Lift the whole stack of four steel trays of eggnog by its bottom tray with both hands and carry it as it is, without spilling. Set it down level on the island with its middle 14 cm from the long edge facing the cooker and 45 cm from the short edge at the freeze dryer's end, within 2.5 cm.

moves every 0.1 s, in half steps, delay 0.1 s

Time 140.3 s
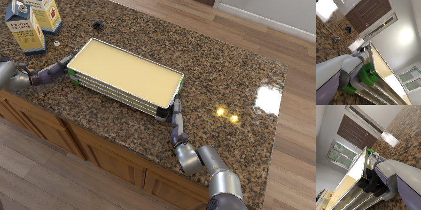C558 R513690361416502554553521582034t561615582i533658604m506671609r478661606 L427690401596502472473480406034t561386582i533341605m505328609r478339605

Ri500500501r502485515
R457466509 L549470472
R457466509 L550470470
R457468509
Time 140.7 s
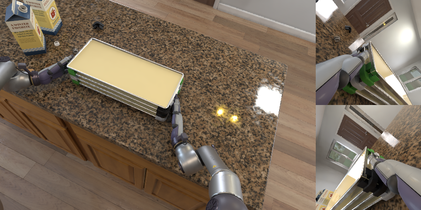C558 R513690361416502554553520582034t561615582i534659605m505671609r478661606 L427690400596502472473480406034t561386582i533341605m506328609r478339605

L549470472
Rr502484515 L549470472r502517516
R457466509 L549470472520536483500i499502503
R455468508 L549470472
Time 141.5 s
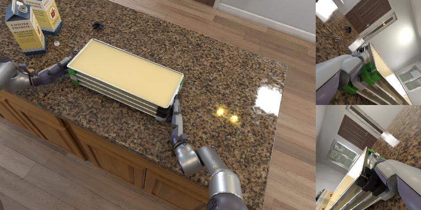C558 R513691361416502554553520582035t561615582i534659605m506671609r478660606 L427691400596503472473481406034t561386582i533341606m506329609r478340606

R454472510
R455472508525468495500 L549474472
L550474470518536483500
R456472511i500499502
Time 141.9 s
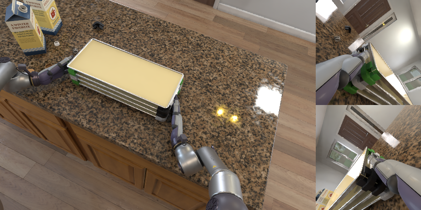C558 R513691361416503554553519582035t561615582i534659605m505671609r478660606 L427691400596503472473481406034t561386582i533341605m505329609r478340606

hold
Ri500499501 L551474473
hold
Ri500499501
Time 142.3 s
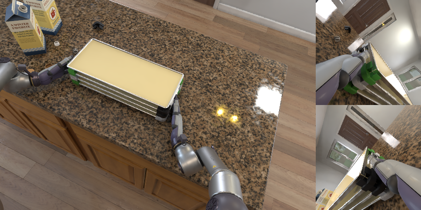C558 R513691361416503554554518582034t561615582i534659605m505671609r478660606 L427691400596503472473482406034t561386582i533341605m506329609r478340606

Lr502516515
hold
R454472510524470497500r502485515 L553474469517534484500
R453474511525472495500i500498501 L555476468517530484500
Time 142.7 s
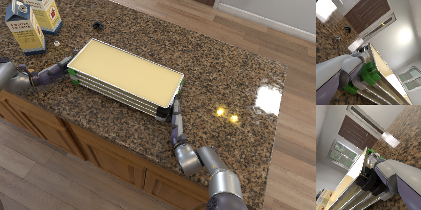C558 R513691361416503554554518582034t561615582i534659605m505671609r478660606 L427691400596503472473482406034t561386582i533341605m506329609r478340606

R451474512525476495500 L557476469519528485500
R450476514525478495500 L559476470519526485500
R448478518524480493500i500497502r502486514 L561476471519524485500
R448478518524482493500i500497503 L562476472519522485500i499502503
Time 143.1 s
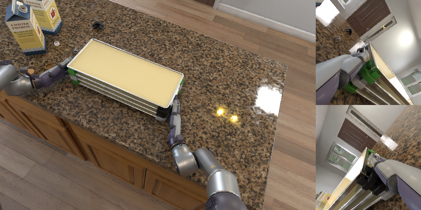C558 R512692362419504559558517580034t561615582i533658605m506671609r478660606 L428692400597503478479484404035t561386582i534341605m505328609r478339605

R448480518524484493500i500498503 L561476474518522487500
R447480519523486494500 L561476474520522488500
R449480520522486493500 L562476476520522488500i499504504
R451482519522486493500i499496505 L561476478520520488500i499504505r502518517
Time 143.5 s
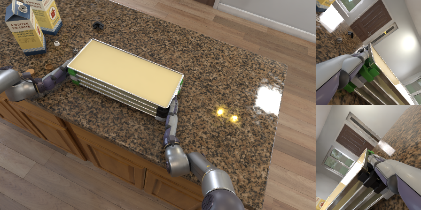C558 R510693364425506566566513574034t561615582i534659604m505671609r478661606 L431693399599504487488486402035t561386582i534340605m506329609r478339605

R451480519520486492500i499497504 L559476479519520490500i499504504
R452482518517486493500i499497504 L556476480521522491500i499503503
R451482515518482491500i499497504 L553476481521524491500t501500500i499502502m500531526r502518518
R452482513516480491500m500471523 L551476480518524491500i499503503
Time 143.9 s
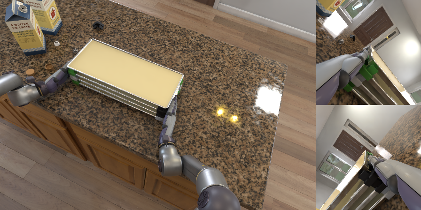C558 R510693366432505573573511568032t562615581i533657607m505668613r478659608 L433693400600505496496488401033t561386581i534341605m506330611r478339605

R452482513t499499502i500499502r502488511 Lt499500501i499503504
Ri500500501m500473521 L550476479i499503504
Ri500501500r501489510 Li499503504
Rt499499503i500502497m500474521 Lt497500502i499502502m500529524
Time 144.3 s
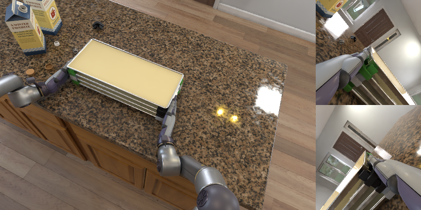C558 R510694366433505574574511567031t561615581i533657607m505667614r478658608 L433693400600504498498488401033t563386581i533342606m506331612r478339606

R451482511i500501498m500475520r501490510
Ri500502498r501491509 Lm500529523
Rt498499502i500500499m500476520 Lt497500502i499502503
R453482511515478490500t497500503m500476520r501490510 L550476479i499502502
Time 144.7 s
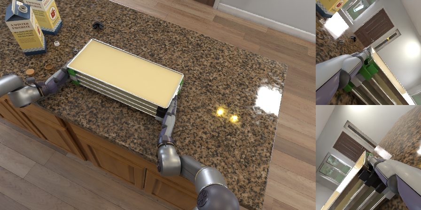C558 R510693366432504573573511567033t563614581i534659605m506668613r478659608 L433693400600504498498488401033t562386581i533342606m505331612r478339606

Rm500477519 L550474479518528491500t496499502i499502503m500528523r502518516
R452478513516478491500 L550474479516526491500i499502502
R454478514515480492500m500478519r501491510 L550472479516524491500
R454476514517482493500m500478519 L549472481516524491500m500527522
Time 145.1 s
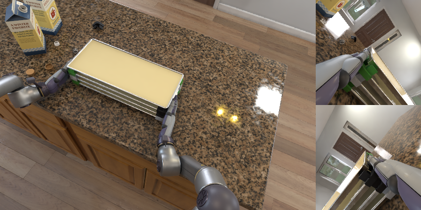C558 R510693366433503574574512567033t562614582i533659605m505668613r478659607 L433693400600503499499487401033t563386582i533342606m505331612r478340606

R456474515517482493500t497500502i500500501m500479518r501491510 L549472481517524489500r502519517
Rr501491510 L549472481516524491500t495499502i500501501r502518517
R457476513516480491500m500480518 L549472481518524491500i500500501m500526522
R459476514516480491500
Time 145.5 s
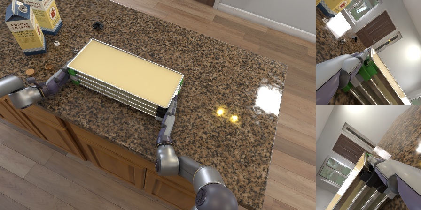C558 R509692367434500575574514565033t561614582i533659606m505668613r478661605 L434692400600500501501485401033t562386582i533343607m505331612r478339605

L547474480519524494500m500525521r502519519
Rm500481517r502489511 L546474481519524494500
Ri500500499 Li500499499
Lt495499501
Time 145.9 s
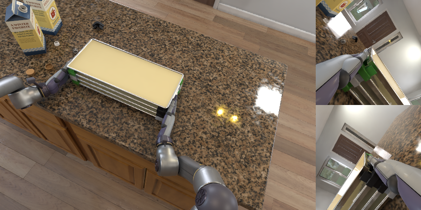C558 R509692367434499575574514565033t561614582i533659606m505669613r478661605 L434692400600500501501485401033t562386582i533342607m506331612r478338605

Rm500482517 Lm500524521
Rt498500501m500482516r502489512 Lt496499501i500499498m500524520r503521519
R459476512 L547474480
R459474512 L547472480m500523520r503520519
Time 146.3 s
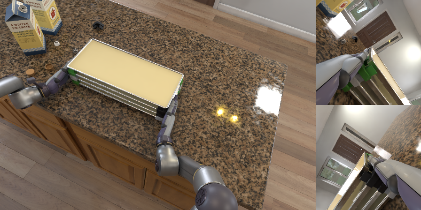C558 R509692367434498575574514565033t560615582i533659605m505669612r478661605 L434692400600500501501485401033t561386582i534341605m505331612r478339605

R459472514t499499501m500483516 L548470482t498500501r503521519
R459470512t500499501i500500501r502488513 L548468482521524495500t496499501
R461468513r502487514 L546468481t497500501m500523520
Rt501499501 L546466481521524495500t497500501m500522519r503521520
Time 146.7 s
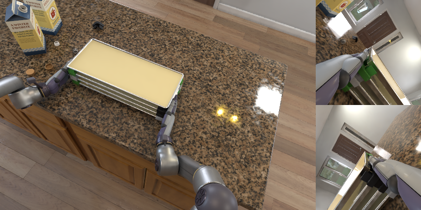C558 R509692367434499575574515565034t559615582i534659605m505670611r478662603 L434692400600500502502485401033t561386582i534340605m506331612r478339605

R462468512 L546464481
R460468511t502499501r502485516 Lt499500500
Ri500500499r502484517 Lm500521519r503522521
R462466512r502483518 L543464482522524496500r503523521
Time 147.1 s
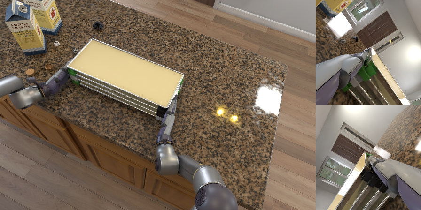C558 R509691367434499575574516565033t559615581i533659606m506670611r477663602 L434692400600500502502484401033t558385582i534340605m505331612r478338604

Rt499499502 Lt501500500
Rt500499502r502482519 L543464482m500521519r503524522
Rt500499502i500500501r503481520 Lm500521518r503524522
Rt500499502 Lt499500501
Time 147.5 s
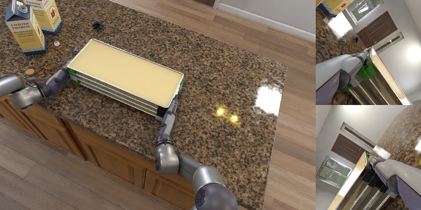C558 R509691367434499575574516565033t559615582i533659605m505670611r477663602 L434692400600500502502484401033t559385581i534340605m506331612r478338604

Rt501499502 Lt500500501m500520518r503525522
Lt500501501
Rt502499501i500501499m500482517r503480520 Lt500501501r503525523
R460468511r503479521 L543464482
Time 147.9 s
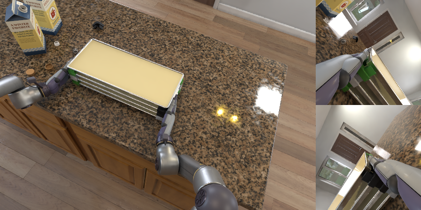C558 R509691367434499575574516565034t561614582i533659606m505670611r477664602 L434692400600500502502483401034t564387581i534340605m505331612r478338604

Lt492498501m500519518r503526523
R460466511t501499501r503477522 L545464483t495498501
L546462481m500519518r503527524
R458464512t500499502r503476523 Lt499500501r503527524
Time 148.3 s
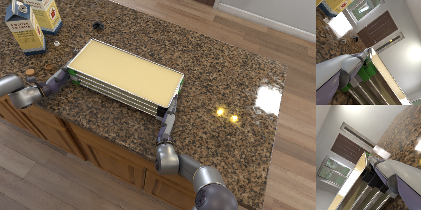C558 R509691367434499575574517565035t563614582i534660605m506670611r477663602 L434692400600501502502483401033t560385582i534340605m505331612r478338604

R458464512520478483500r503474524 Lt499500501m500519517r503528524
Rm500483516 L545460483
Rr503473524 L546460481525528495500t500501501m500518517r503529525
Rr503472525 Lt500501501m500518516
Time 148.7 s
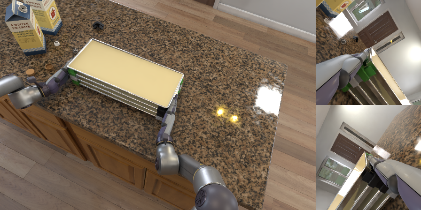C558 R510691367434499575574517565035t563614582i534660605m505670611r477663603 L434691400600501502503483402033t562386582i534340605m505331612r478338604

Lt499500501
Rt499499501r503472525 Lm500518516r504530525
Rt498500501r504471525
Rt498500501 Lt499500500
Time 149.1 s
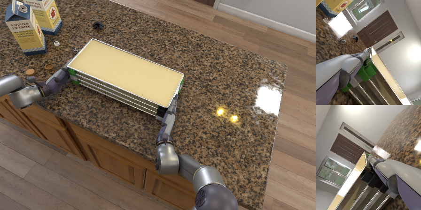C558 R510691367435500576575517565034t562614582i534660605m505669612r478662603 L434691400600501502502483401034t562386582i534340605m505331612r478338605

Rt498500502r504470525 Lt499500500
Rm500484515r504470526 Lt498500500
Rt498500502r504469526 L546462481524526493500m500518517
Rm500485514 L546464481t498500501
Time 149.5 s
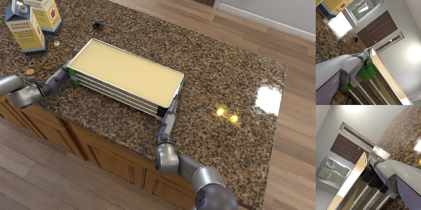C558 R510691367435500576575517564034t562614582i534660605m505669612r478662604 L434691400600501502502484401033t560385582i534340605m505331612r478339605

Rt498500501 Lt502501501
Rt497500501 Lm500517516
Rt498500501 L546462481m500516516
Rt498500501 Lt499500500
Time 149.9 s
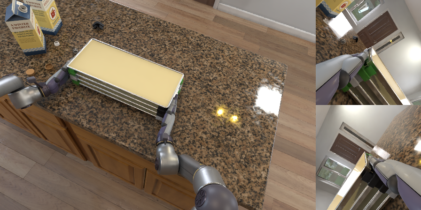C558 R510691367435500576575517564034t561614582i534660605m505669612r478662604 L434691400600501502502483401033t561386582i534340605m505331612r478339605

Rt498500501r504469526
Rm500486514r504469526 Lt498499500m500515515
R458462512t498500501r504469526 Lm500517516
Rt497500501r504469526 Lt499500501
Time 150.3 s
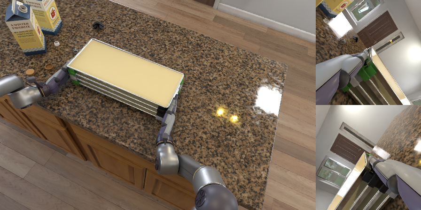C558 R510691367435500576575517564034t560614582i534660605m506669612r478662604 L434691400600501502502483401033t560385581i534340605m505330612r478338604

Lt500500501m500516515
R456462511m500486514 L546460481525526495500m500515514r504531525
R456460511522478484500
Rt500500502m500487514
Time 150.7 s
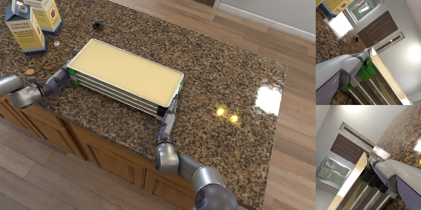C558 R510690367435500576575517564034t558615582i534660605m506669612r478662604 L434691400600501502503483402033t562386581i534340605m506331612r478339605

R458462512 Lt498500501r504530525
Rt498500502m500487513 L546462481525524495500
Rt499500501m500488512 Lt498500502r504530525
L545462483m500514514r504529525
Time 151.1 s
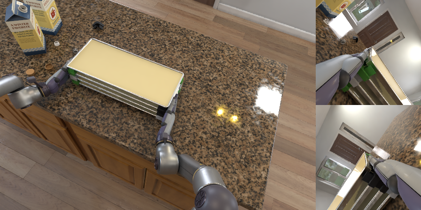C558 R510690367435500576575517564034t561614582i534660605m506669612r478662604 L434691400600501503503483401033t561386581i534340605m506331612r478339605

hold
Rt499499501 L545464483525526495500t499500501
Lt499500501m500514514
Rt498500501m500488512
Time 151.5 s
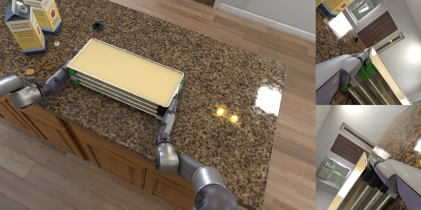C558 R509690368435500576575516564034t561614582i534660605m506670611r478662603 L434691400600500502502483401034t563386581i534340605m506330611r478338604

Rt498500501 Lt499501502
Lm500514513
Lt498501502r504531526
Rt501499501m500488511 L545460483t498500502r504531526
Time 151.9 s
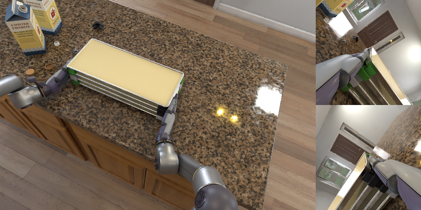C558 R509690368435500576575516564034t560615582i534660605m506670611r478662603 L434691400600501502502483402034t561386582i534340605m505331611r478338604

Lm500514514r504531526
L546458481m500514514
Rt501499501m500487513
Lm499513513r504531526
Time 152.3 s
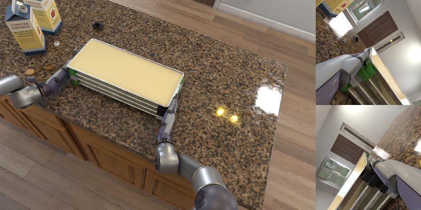C558 R510690368435500576575516564034t560614582i534660605m505669611r478662603 L434691400600501502503483402034t562386582i534340605m506331611r478338604

L545460483t498500501r504531526
Rt501499501 Lr504531526
Lt497500501r504531526
Lm499512513r504531526
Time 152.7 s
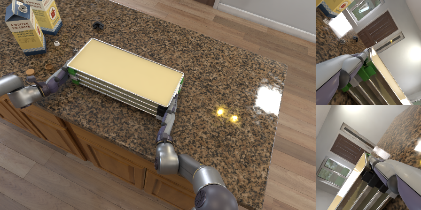C558 R509690368435500576575516564034t560614581i534660605m505669611r478662603 L434690400600501502503483402033t561386582i534340605m506331611r478338604

Rt502499502 Lr504531526
R459464510m499488513 Lt497500502r504531526
Rt500499502 Lt499501502m499511512r504531526
Rt498500502m499489512 Lm499513513r504531526
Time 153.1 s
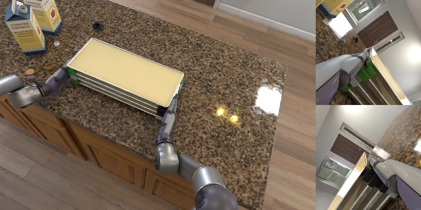C558 R509690367435500576575517564034t562614582i534660605m506670611r478662603 L434690400600501503503483401033t559385582i534340605m506330612r478338604

Rt497500502 Lm499514514r504531526
Rm499489511 Lt500500501m499515515r504531526
Rm499490510 Lt501500501m499513513r504531526
Lr504531526
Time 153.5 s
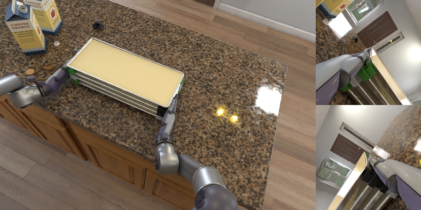C558 R509690367435500576575517564034t561614582i534660605m505670611r478662603 L434690400600501503503483401033t560386582i534340605m505331612r478338604

Rm499489511r504468527 Lm499513512r504531526
Rt498500501r504468527 L546462481m499512512r504531526
R459464510r504468527 Lt499500501m499511511r504531526
R460462508m499490511r504468527 L547462480
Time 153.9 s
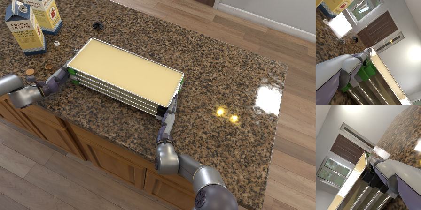C558 R510690367435500576575517564034t561614582i534660605m506670611r477663603 L434690400600501503503483401034t562386582i534340605m505331611r478338604

R462462507r504468527 L548460478
R463462505r504468527 L549458476t499500501
R463462505520478483500r504468527 L549458476m499511511
R464460504m499490510r504468527 L550456474t497500502
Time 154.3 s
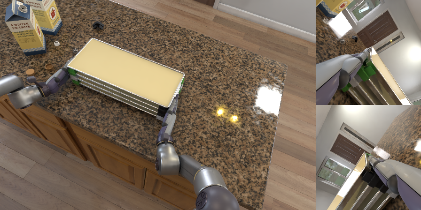C558 R510689367435500576575516564034t561614582i534660605m506670611r477663603 L435690399600501502503483402034t563386582i534340605m506330611r478338604

R465460502r504468527 L552456473
R466460500r504468527 L552456473
R467462498r504468527 L553458472t498500501
R469462499r504468527 L554458470m499510510
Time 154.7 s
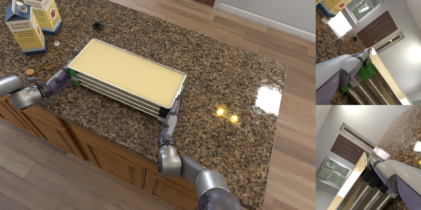C558 R512688365435500576575516564034t561615582i534660605m505670611r477663603 L437689397600501502503483402034t562386582i534340605m506331611r478338604

R471462498r504468527 L555460468t498500501
R471464496r504468527 L555460468
R472468494r504468527 L554460465m499511511
R472468494r504468527 L554460465
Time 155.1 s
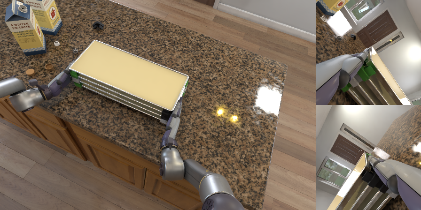C558 R514687361435500576575516564034t561614582i534660605m506670611r477663603 L439688394600501502502483402033t561385582i534340605m506331611r478338604

R473466495r504468527 L556462466
R472466497m499491510r504468527 L555464468
R471466498t498499502r504468527 L554466467526524493500m499511512
R471466498t497499502m499491510r504468527 L551464468r504531526
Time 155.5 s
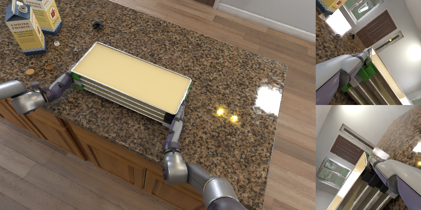C558 R516687358435500576575517564034t560615582i534660605m505670611r477663603 L442688391600501502502483401033t561386582i534340605m505331611r478338604

R471466498t497500502m499491510r504468527 L550464470t499501502m499511511
R470468500t496500502m499491510r504468527 L551464473525524495500m499510511r504531526
R468468501m499491510r504468527 L550466474r504531526
R467466503t495501502m499492509r504468527 L547464475t498500502m499510510r504531526
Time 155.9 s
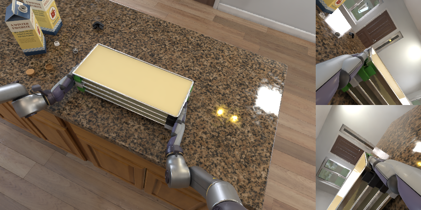C558 R518687356435499576575517564034t558615582i534660605m505670611r477663603 L443688388600501503503483401034t560386582i534340605m506330611r478338604

R466464505m499492508r504468527 L545466474m499509509r504531526
R465466506m499492508r504468527 L544466476t499500501m499509509r504531526
R464468508t498499501m499492508 L543468478t499500501m499509510
R464468508m499491509 L544466480t499500501m499509510
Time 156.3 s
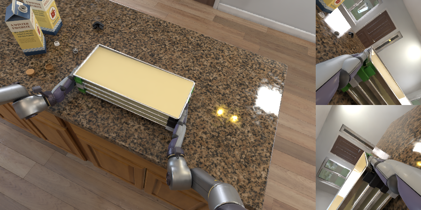C558 R519687354435499576575517564034t559615582i534660605m506670611r477663602 L444688387600501502503484401034t562386582i534340605m505330611r478338604

R463466510t499499501m499491510 Lt499500501m499509510
Rt497500502 L542466481t497500501
Rt498500502m499490511 Lm499509509
Rt497500502m499491510 Lt498500501m499509509
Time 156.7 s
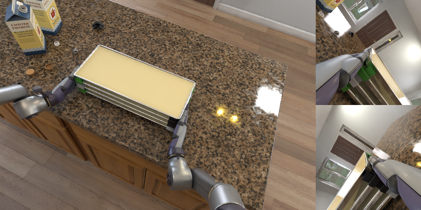C558 R520687354435499576575517564033t557615582i534660605m505670611r477663603 L445688387600501502502483401034t561386582i534340605m506330611r478338604

Rt496500502m499491510 Lt499500501m499509509
Rm499491510 Lt498500501m499509509
Rm499491510 Lt499500501m499509509
Rm499491510 Lm499509509
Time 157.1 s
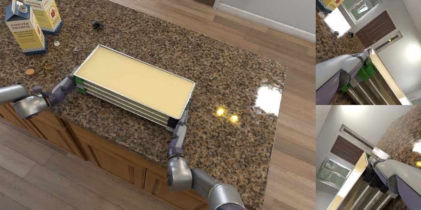C558 R520687354435499576575517564033t557615582i534660605m506670611r477663602 L445688387600501502503484401033t560385582i534340605m505330611r478338604

Rm499491510 Lm499509510
Rm499491509
Lm499510511
Rm499491509 Lm499509510
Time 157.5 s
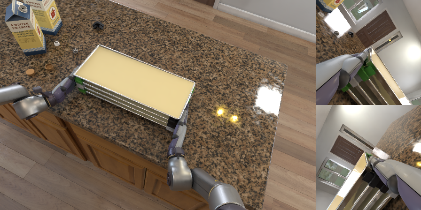C558 R520687354435499576575517564033t557615582i534660605m505670611r477663602 L445688387600501502503484401034t561386582i534340605m506330611r478338604

Rm499491510 Lm499509509
Rm499491510 Lm499509509
Rm499491510 Lm499509509
Rm499491510 Lm499508509
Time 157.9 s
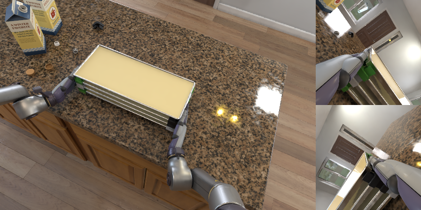C558 R520687354435499576575517564033t557615582i534660605m506670611r477663602 L445688387600501502503484401033t561386582i534340605m505330611r478338604

Rt497500501m499491510 Lm499509510
Rm499491510 Lm499509510
Rm499491510 Lm499509509r504532526
Rm499491510
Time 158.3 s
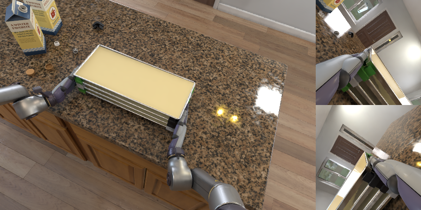C558 R520687354435499576575517564033t556616581i534660605m506670611r477663602 L445688387600501502502484401034t561386582i534340605m505330611r478338604

Rm499491509 Lm499508509
Rm499491509 Lm499509510
Rm499491509 Lm499509510r504531526
Rm499491510 Lm499509510r504531526
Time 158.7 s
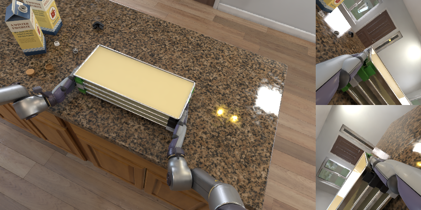C558 R520687354435499576575517564033t556616581i534660605m506670611r477663602 L445688386600501502502483401034t561386582i534340605m505330611r478338603

Rm499491510 Lm499509510
Rt498500502m499491510 Lm499509510
Rm499491510 Lm499509509r504530526
Rm499491510 Lt498501502m499508509r504530526
